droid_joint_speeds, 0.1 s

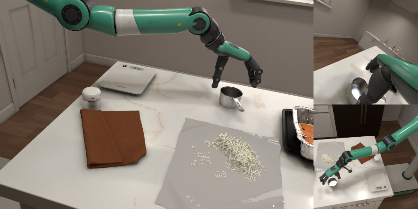R joints -16 56 40 0 -49 0, 939 263 92, 16 4 -99, 95 27 17, 112, tips 22 -8 153, 30 124 155, 6 124 154. Camera 904 -684 544, -21 82 -53, 96 29 7

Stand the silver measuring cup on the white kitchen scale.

[0.00, 0.00, 0.00, 0.00, 0.00, 0.00, 0.06, 0.000, 0.000, 0.000, 0.000, 0.000, 0.000, 0.000, 0.000, 0.000]
